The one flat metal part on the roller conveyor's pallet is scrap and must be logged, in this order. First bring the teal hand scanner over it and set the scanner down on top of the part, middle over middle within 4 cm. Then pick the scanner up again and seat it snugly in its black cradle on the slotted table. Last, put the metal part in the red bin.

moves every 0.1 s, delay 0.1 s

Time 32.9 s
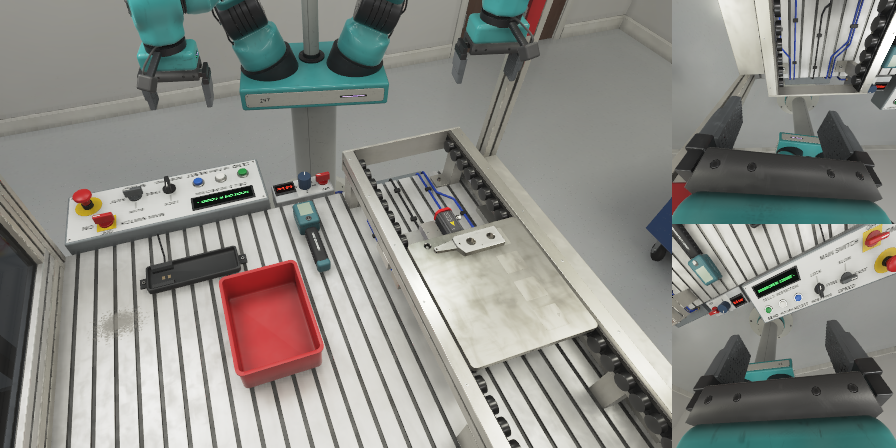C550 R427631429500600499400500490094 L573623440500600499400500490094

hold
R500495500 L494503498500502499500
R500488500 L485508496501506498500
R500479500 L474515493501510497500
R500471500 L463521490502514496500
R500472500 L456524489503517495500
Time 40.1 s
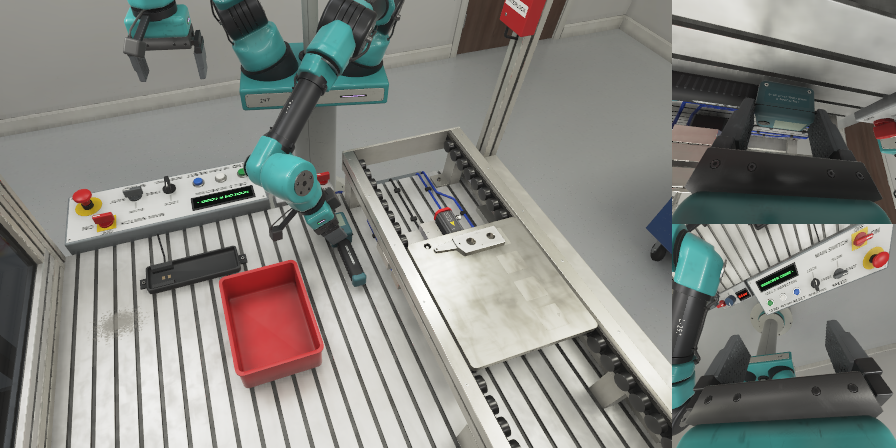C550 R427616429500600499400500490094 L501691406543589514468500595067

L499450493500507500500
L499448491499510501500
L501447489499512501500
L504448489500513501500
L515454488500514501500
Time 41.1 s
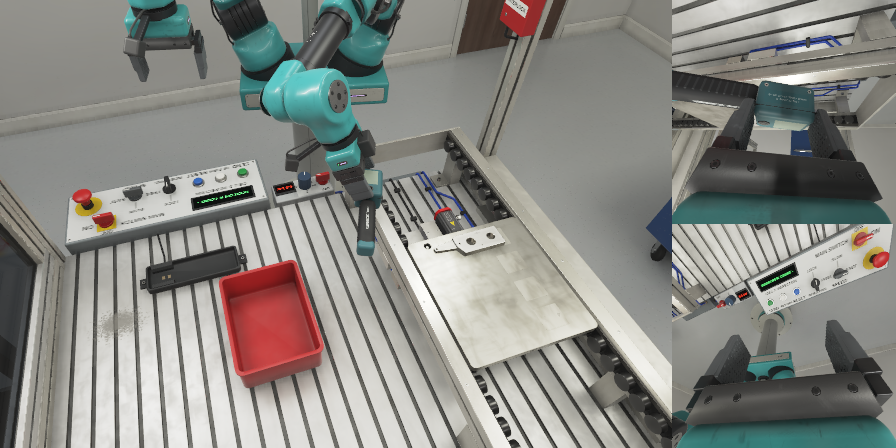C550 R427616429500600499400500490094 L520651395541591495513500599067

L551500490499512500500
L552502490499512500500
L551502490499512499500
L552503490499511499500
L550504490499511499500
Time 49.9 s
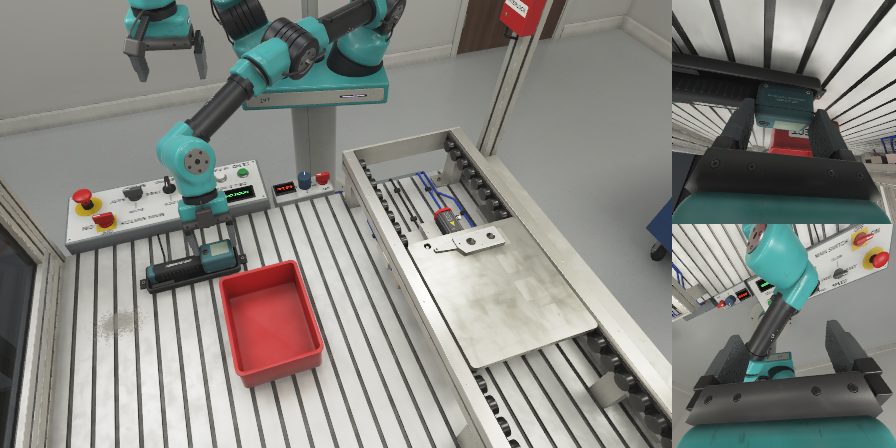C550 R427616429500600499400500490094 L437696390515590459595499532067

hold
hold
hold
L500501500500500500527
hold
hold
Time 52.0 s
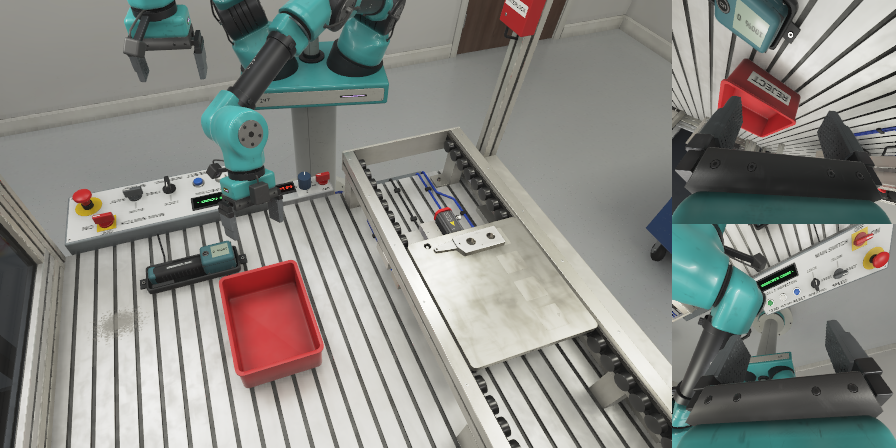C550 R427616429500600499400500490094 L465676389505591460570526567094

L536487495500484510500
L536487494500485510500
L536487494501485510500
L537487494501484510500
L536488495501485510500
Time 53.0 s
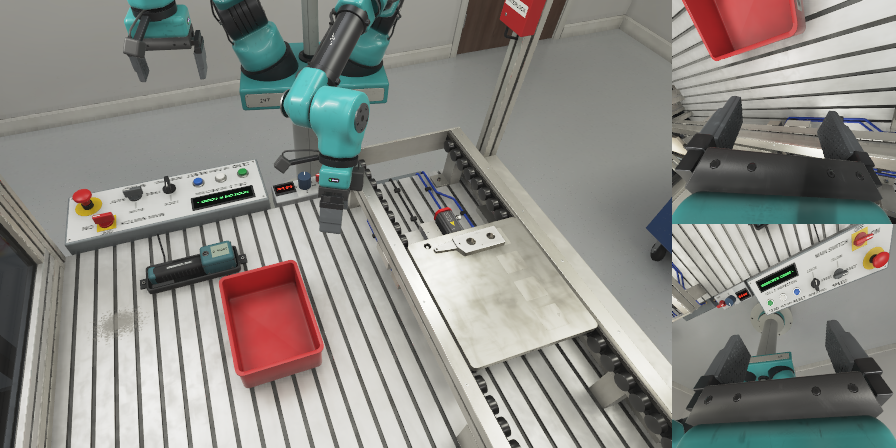C550 R427616429500600499400500490094 L504662383492592461507539592094

L536491495502484510500
L536491494503485510500
L537492494503485510500
L536494495503485509500
L537495495503485509500
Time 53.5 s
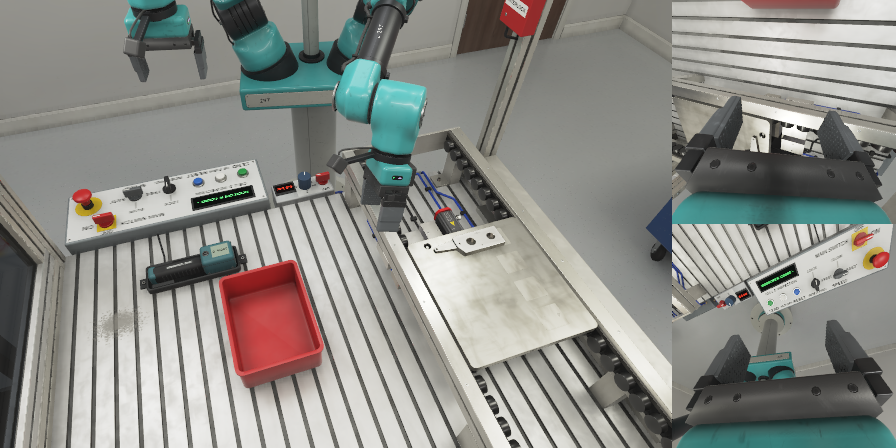C550 R427616429500600499400500490094 L525658381486592462472533590094

L537497494503484510500
L537499494504484510500
L537501494504485510500
L537503495503485509500
L537506495504485509500
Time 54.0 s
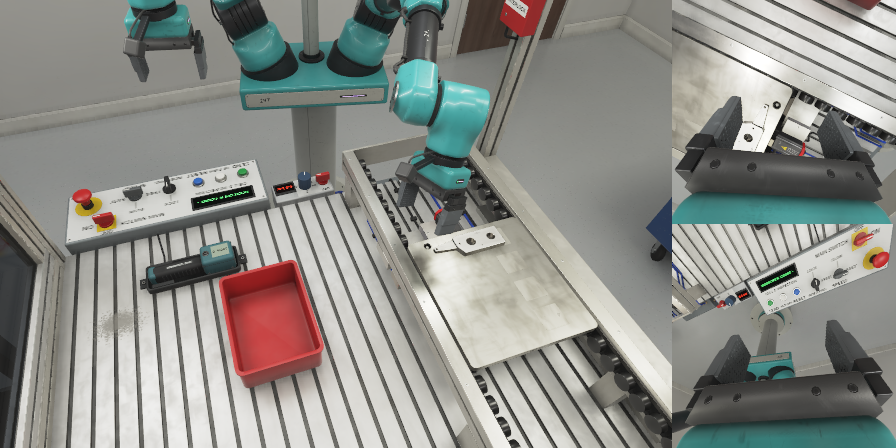C550 R427616429500600499400500490094 L545657378480591463442519579094

L537507494504485510500
L536507494504486509500
L531505496504488507500
L522505497503491506500
L513502498502495504500
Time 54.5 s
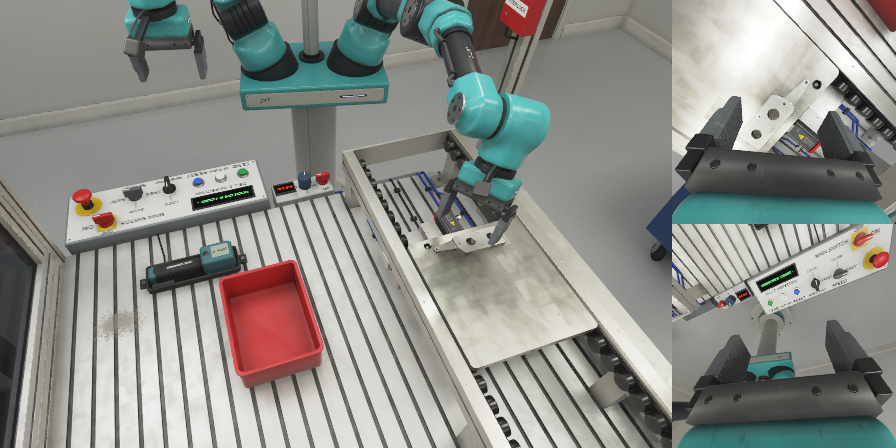C550 R427616429500600499400500490094 L564660375474590464422503562094

L506501499501498501500
hold
hold
hold
L498509497499500500500
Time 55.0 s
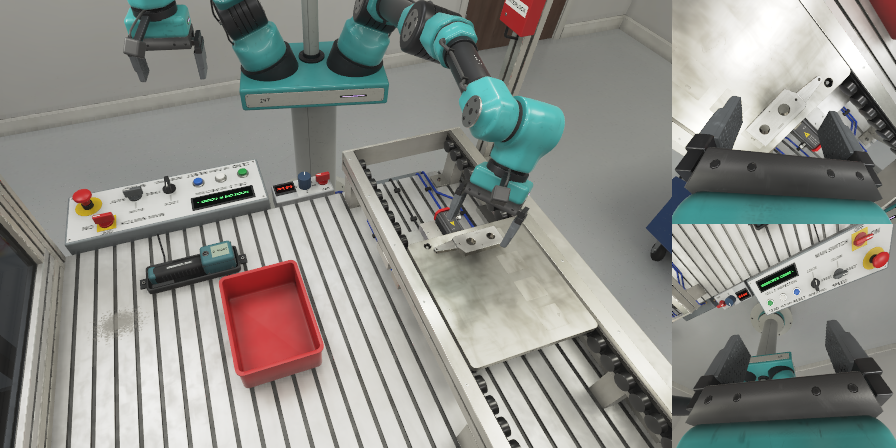C550 R427616429500600499400500490094 L566660375474590464420500560094

L497518494
L497522494
L498518495
L499510497499499500500
hold
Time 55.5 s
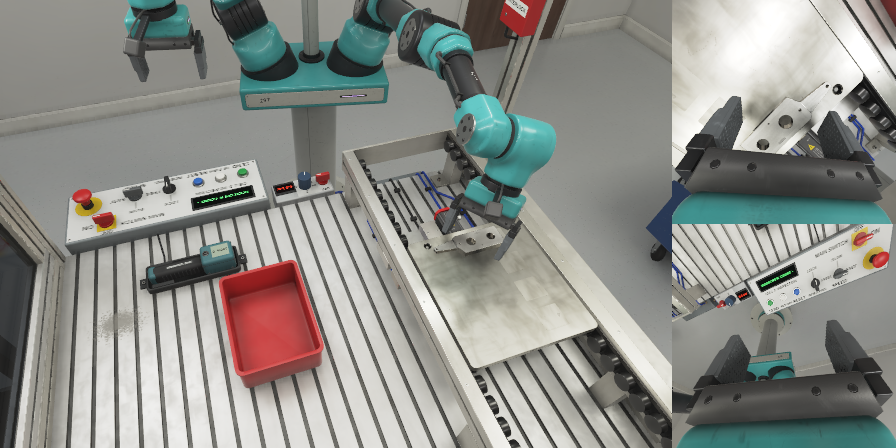C550 R427616429500600499400500490094 L565670372474589463419501559094

hold
hold
L500500500500500500460
L500500500500500500460
L500500500500500500460
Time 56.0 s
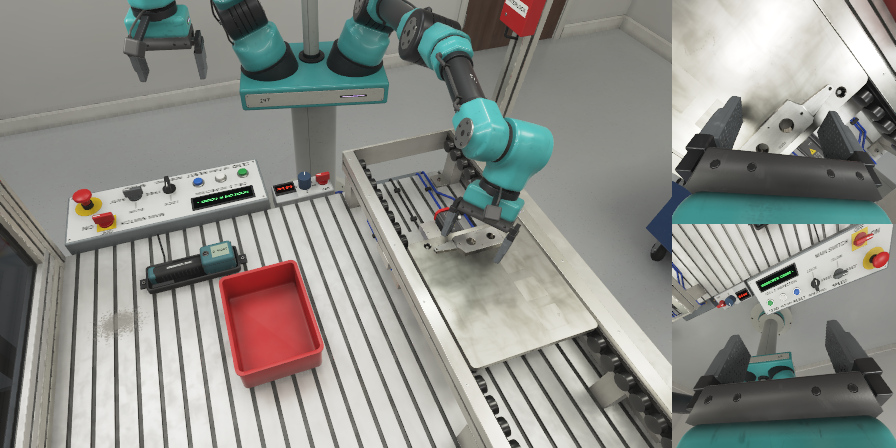C550 R427616429500600499400500490094 L565669372474589463419501559088

L500500500500500500460
L500500500500500500460
L500500500500500500460
L500500500500500500490
L500501500500500500460
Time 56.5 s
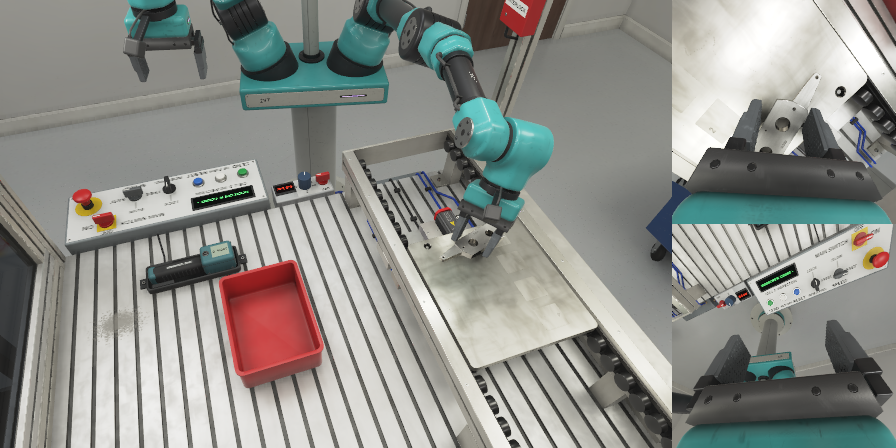C550 R427616429500600499400500490094 L565669372474589463419501559042

L500501500500500500490
L500500500500500500460
L500500500500500500490
L500500500500500500490
L500498500500500500490
L500489501
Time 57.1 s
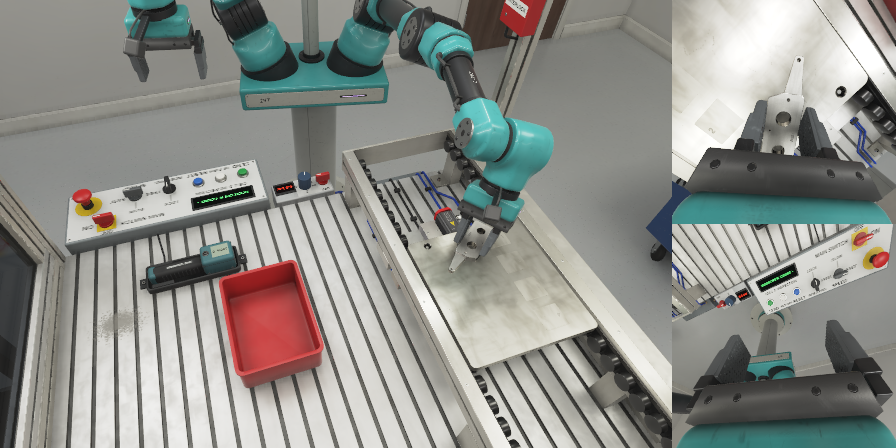C550 R427616429500600499400500490094 L565669373474589463419501559041

L499479502500499499500
L497476502501494498500
L496479500503489496500
L494485497502485495500
L492493494501482494500
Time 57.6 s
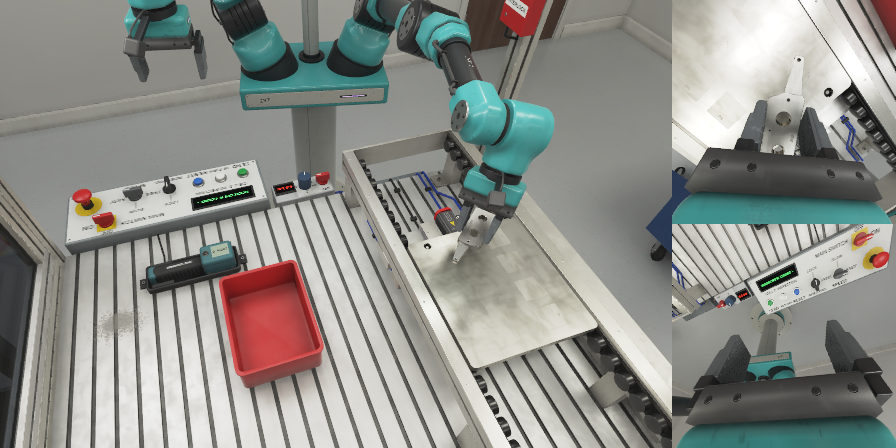C550 R427616429500600499400500490094 L564659373482591462413503549041

L492495493500482494500
L488496491498483494500
L486495490496482494500
L482494488494483495500
L478495485491484496500
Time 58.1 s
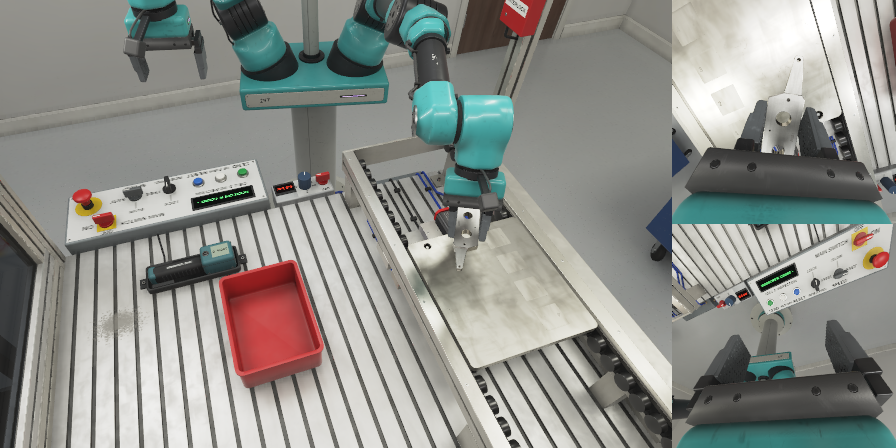C550 R427616429500600499400500490094 L557656368505590457402514517041

L473495483489485497500
L466497480487487498500
L460499479485489500500
L455502479484492502500
L450503479484495503500
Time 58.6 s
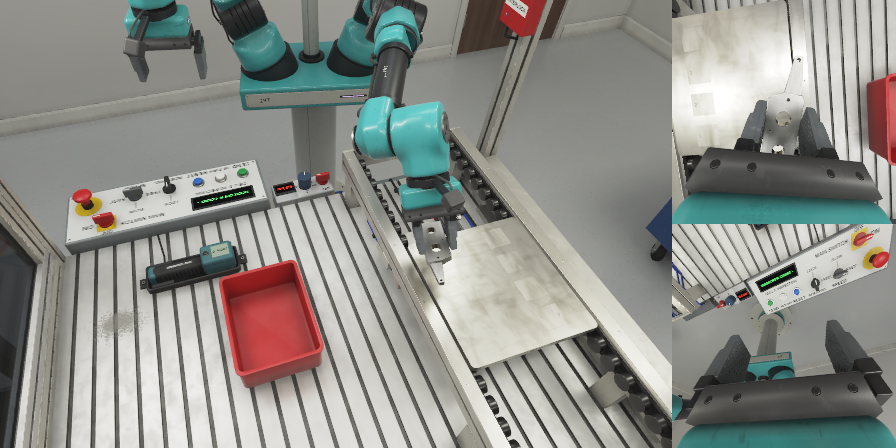C550 R427616429500600499400500490094 L540655358520578440402517488041

L447506482485497505500
L447508484486499506500
L446510487488502507500
L446512490489503508500
L446512493490504508500
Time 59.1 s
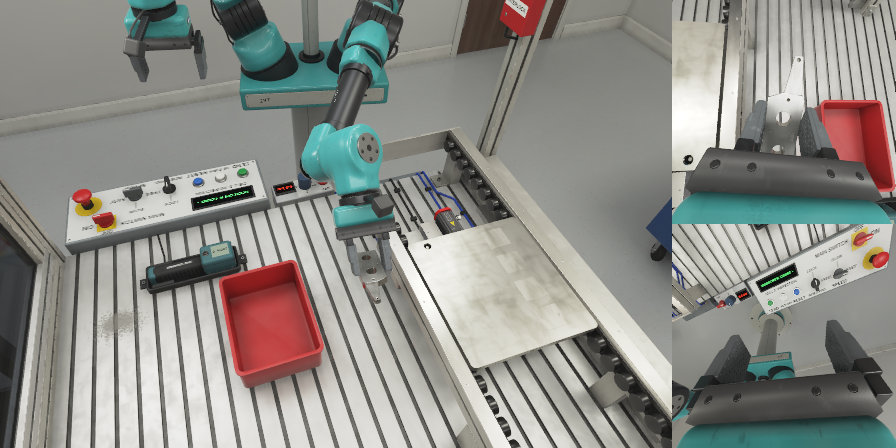C550 R427616429500600499400500490094 L511659349515562423401503483041

L445514494492505509500
L445515497493506509500
L446516500494507509500
L449517503496507509500
L450517505497507509500
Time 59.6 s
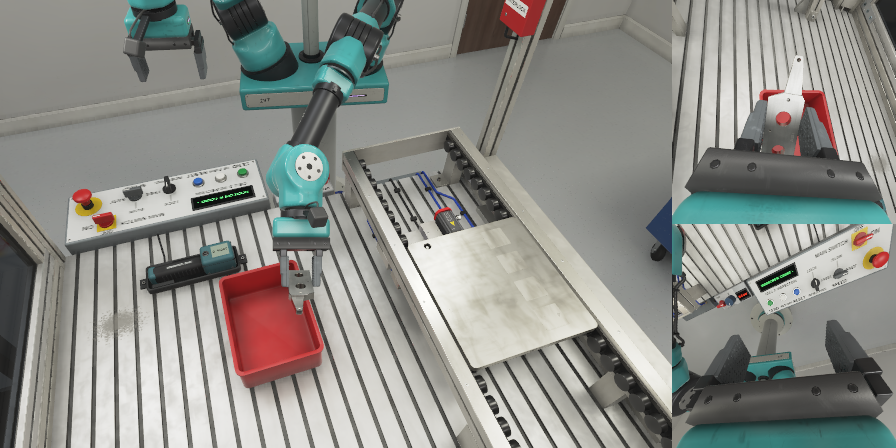C550 R427616429500600499400500490094 L481667347497552415401485494041

L462513504498505507500
L476510503499504504500
L488504501499502502500
hold
L500500500
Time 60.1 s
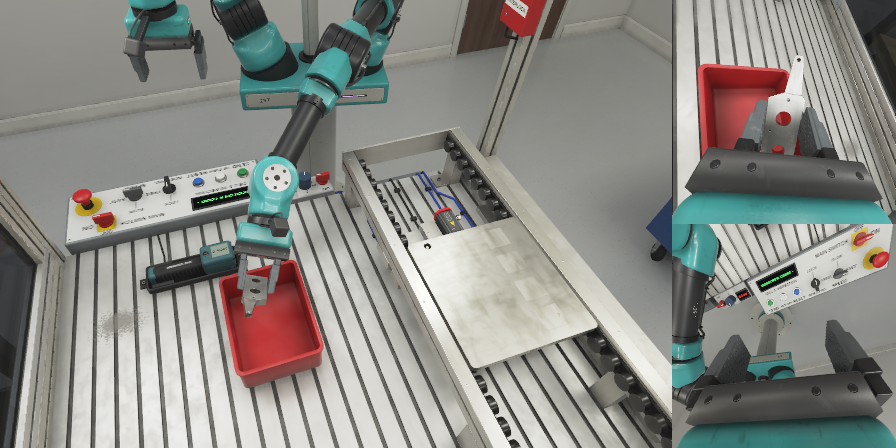C550 R427616429500600499400500490094 L466672349487549414403476501041

hold
hold
L500509500501500500500
L500519500502500500500
L500525500503500499500
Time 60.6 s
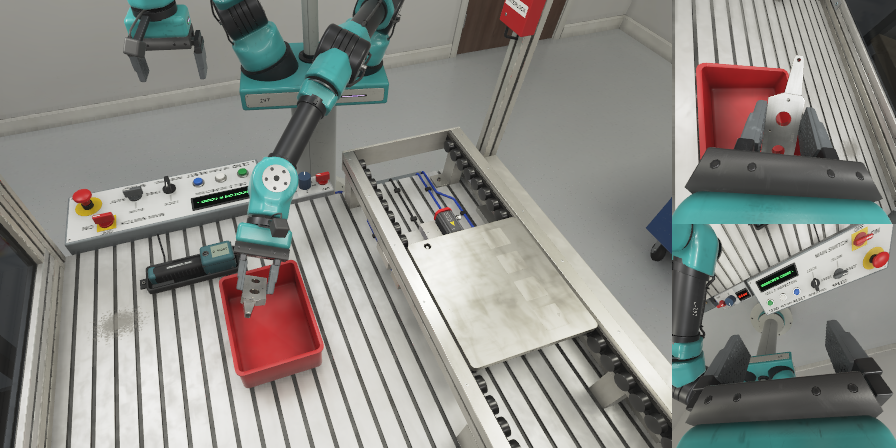C550 R427616429500600499400500490094 L466676349487550415403476501041

L500526500503500499500
L500528501503500499500
L501528501503500499500
L500524500502500499500
L500519500502500499500
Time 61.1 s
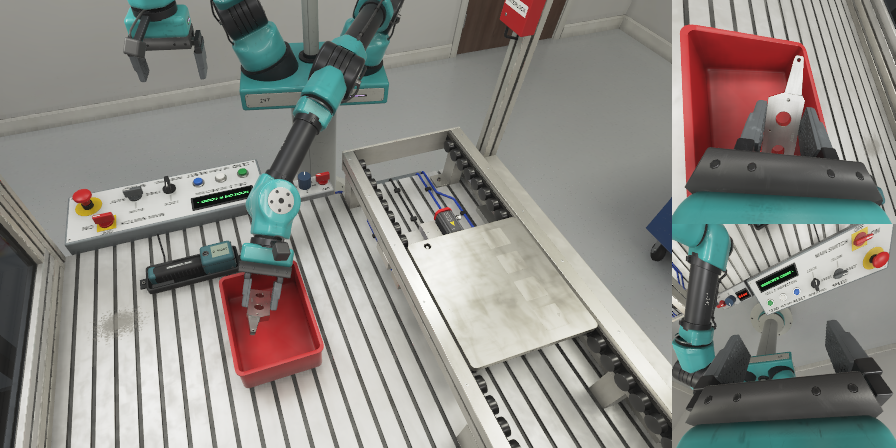C550 R427616429500600499400500490094 L466691349487555417403477500041

L500511500
hold
hold
L500500500500500500514
L500500500500500500513
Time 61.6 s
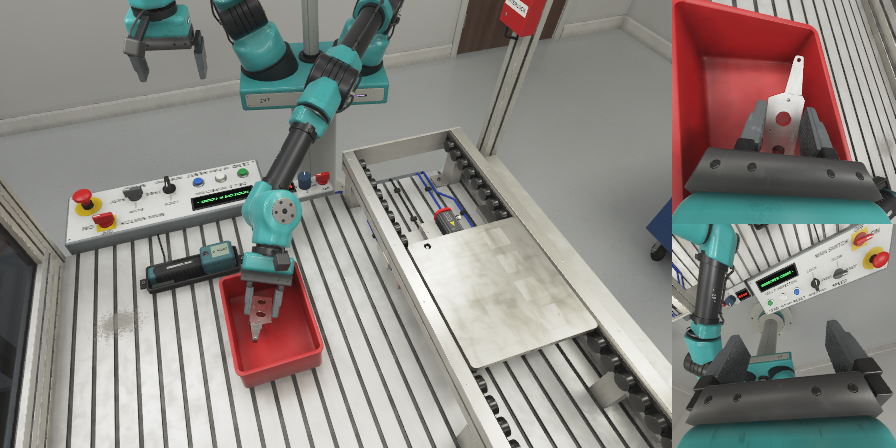C550 R427616429500600499400500490094 L466694349488556418402478500041

hold
hold
L500499500
L500491500499500501500
L499480500498500501500
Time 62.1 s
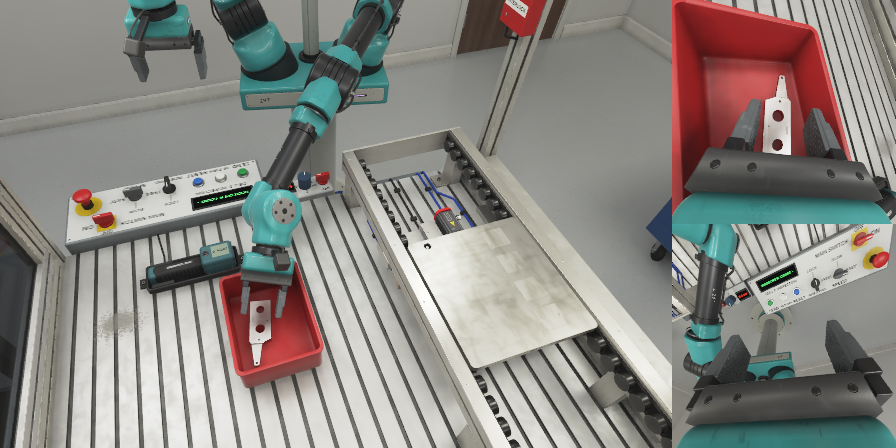C550 R427616429500600499400500490094 L466693349487556418403478500054

L500466499497500501500
L500458501497500501500
L504456511501500500500
L507464523507500498500
L509472531512500497500
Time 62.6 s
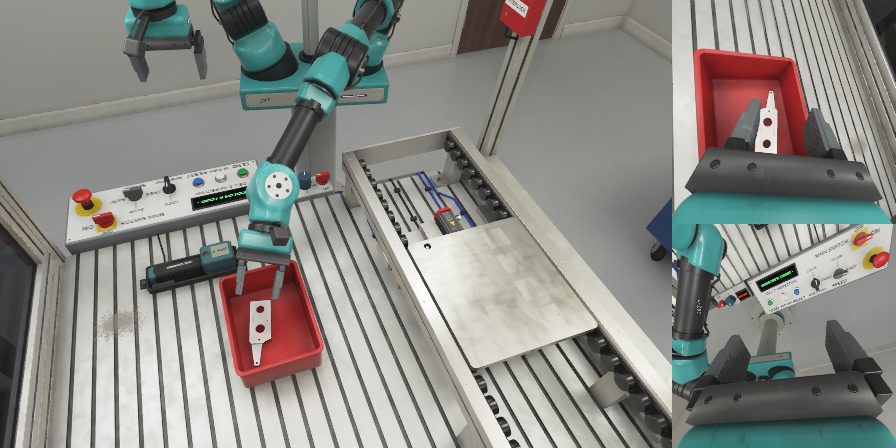C550 R427616429500600499400500490094 L467673352487555417403477500054

L511481536515500496500
L511485538516500495500
L510486537516500495500
L507490528513500496500
L505493520510500497500
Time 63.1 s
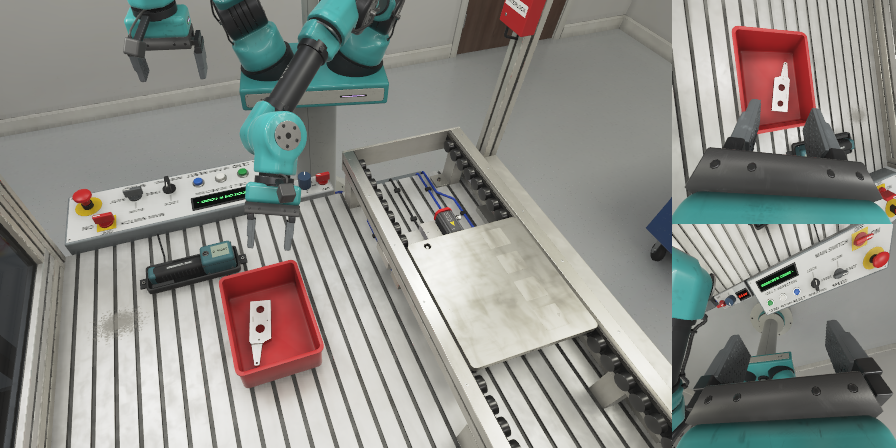C550 R427616429500600499400500490094 L472663371492575434401485495054

L503498510
hold
hold
hold
hold
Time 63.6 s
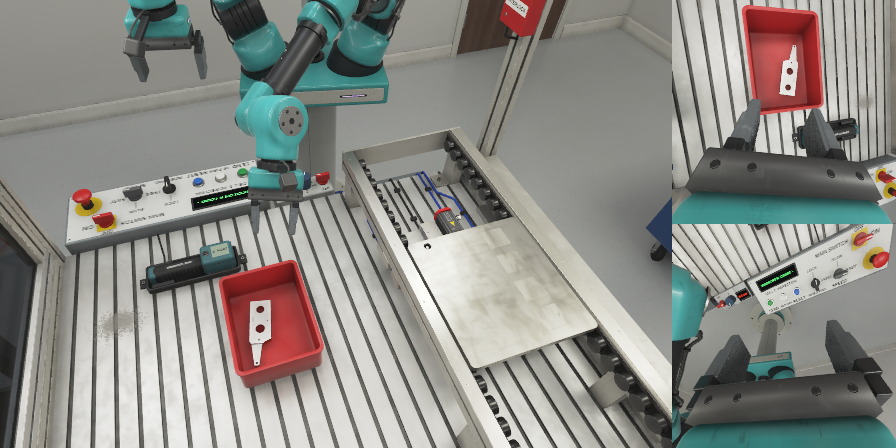C550 R427616429500600499400500490094 L473662375494579439401487494054

hold
hold
hold
hold
hold
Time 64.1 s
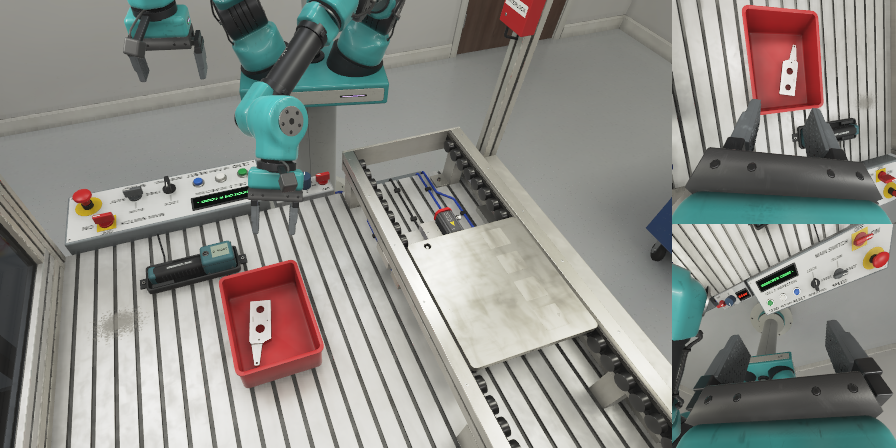C550 R427616429500600499400500490094 L473662375494579439401487494054

done
